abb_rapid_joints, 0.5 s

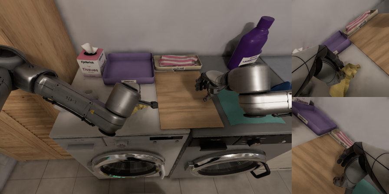R joints 70 82 -93 140 25 -56 88, 544 -243 102, 10 2 -100, 98 20 10, 39, tips 14 23 134, 25 79 135, 6 78 135, -11 79 131. L joints 76 43 -97 138 25 -96 118, 516 43 71, 14 0 -99, -99 0 -14, 1, tips 18 -45 132, 25 -62 135, 6 -62 135, -11 -59 131. Torso joints 705. Base. Head 0 49. Camera 133 -1 550, 66 0 -75, 0 -100 0
T_ROB_R: MoveAbsJ [70.0,82.4,-92.8,140.4,24.9,-55.6,88.3], vmax, fine, tool0;
T_ROB_R: g_MoveTo 39.5;
T_ROB_R: Set_thumb [14.0,22.9,134.2];
T_ROB_R: Set_index [25.0,78.9,135.4];
T_ROB_R: Set_middle [6.3,78.3,135.3];
T_ROB_R: Set_ring [-11.0,79.2,131.3];
T_ROB_L: MoveAbsJ [76.5,42.6,-96.5,138.2,25.4,-95.8,117.7], vmax, fine, tool0;
T_ROB_L: g_MoveTo 0.9;
T_ROB_L: Set_thumb [17.9,-45.3,131.8];
T_ROB_L: Set_index [24.9,-62.3,134.8];
T_ROB_L: Set_middle [6.0,-62.4,134.8];
T_ROB_L: Set_ring [-11.3,-59.2,131.4];
Set_torso [704.5];
Set_base [0.0,0.0,0.0];
Set_head [0.0,48.8];

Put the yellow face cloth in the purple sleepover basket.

T_ROB_R: MoveAbsJ [70.3,82.6,-92.7,140.5,25.4,-55.6,88.2], vmax, fine, tool0;
T_ROB_R: Set_thumb [14.2,23.0,134.1];
T_ROB_R: Set_index [24.9,78.3,135.4];
T_ROB_R: Set_ring [-11.0,78.9,131.3];
T_ROB_L: MoveAbsJ [80.4,47.7,-94.1,138.1,25.8,-93.3,114.3], vmax, fine, tool0;
T_ROB_L: g_MoveTo 0.0;
T_ROB_L: Set_thumb [18.9,-58.4,127.1];
T_ROB_L: Set_index [22.8,-51.4,131.0];
T_ROB_L: Set_middle [6.0,-57.4,132.8];
T_ROB_L: Set_ring [-11.3,-57.5,131.4];
Set_torso [701.7];
